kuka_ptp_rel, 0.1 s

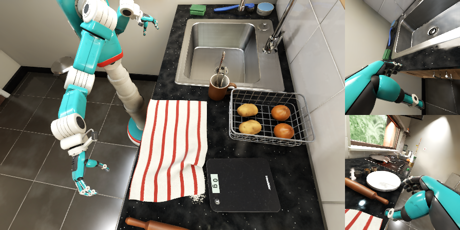R joints -51 15 113 75 47 -43 43, -220 -560 191, 28 -61 -74, -73 -64 25, 51, tips 10 1 82, 14 61 82, 3 61 82, -8 61 80, -18 60 72. L joints 18 -2 -53 129 -21 -115 42, 252 -25 130, 0 0 -100, -100 0 0, 63, tips 10 8 81, 14 -69 82, 3 -70 83, -8 -70 80, -19 -69 68. Torso joints 448. Camera -58 -731 625, 21 43 -88, 81 -58 -9

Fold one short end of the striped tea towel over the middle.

R: PTP_REL {A1 2.38, A2 -1.54, A3 0.15, A4 3.71, A5 0.65, A6 -1.60, A7 -3.81}
R: GRIP(50.3)
